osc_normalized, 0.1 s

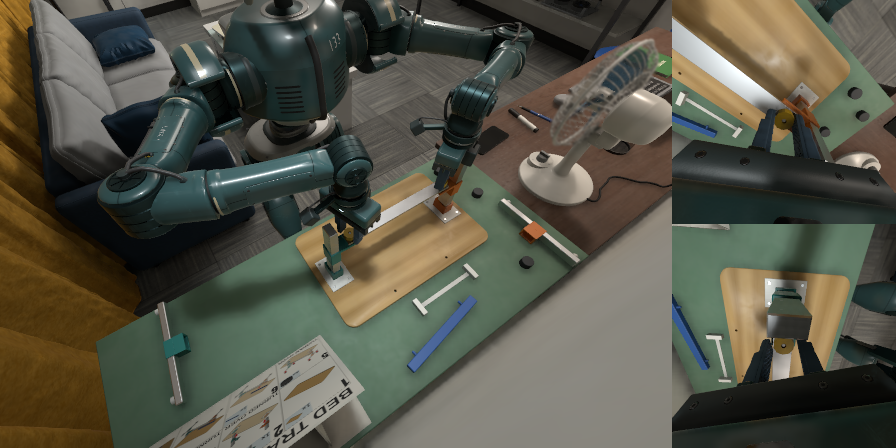R 413 -99 155, 0 1 -100, -96 -28 0, 34. L 416 159 157, -1 -1 -100, -44 90 0, 25. Base. Camera 692 -286 697, -48 27 -83, 54 84 -4

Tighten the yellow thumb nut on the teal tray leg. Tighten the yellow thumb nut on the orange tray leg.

[-0.002, -0.003, -0.001, 0.000, 0.001, 0.288, 0.38, 0.000, 0.000, 0.000, 0.000, 0.000, 0.000, 1.00, 0.000, 0.000, 0.000]
